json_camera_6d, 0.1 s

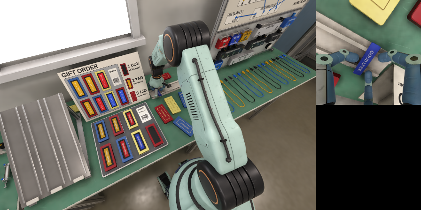R -8 -89 886, 0 56 83, -89 37 -25, 44, tips 0 -30 133, 26 15 133, -26 15 133. Base. Head -28 56. Camera 1516, 0 -56 -83
{"arm": {"position": [-0.008, -0.089, 0.886], "rotation": [0.453, 0.740, -0.498, -0.892, 0.374, -0.254], "gripper": 0.044, "thumb": [0.000, -0.030, 0.133], "index": [0.026, 0.015, 0.133], "middle": [-0.026, 0.015, 0.133]}, "base": [0.000, 0.000, 0.000], "head": [-0.490, 0.977]}

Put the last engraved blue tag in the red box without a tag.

{"arm": {"position": [-0.008, -0.089, 0.887], "rotation": [0.453, 0.740, -0.497, -0.892, 0.375, -0.254], "gripper": 0.038, "thumb": [0.000, -0.028, 0.133], "index": [0.025, 0.014, 0.133], "middle": [-0.025, 0.014, 0.133]}, "base": [0.000, 0.000, 0.000], "head": [-0.490, 0.977]}
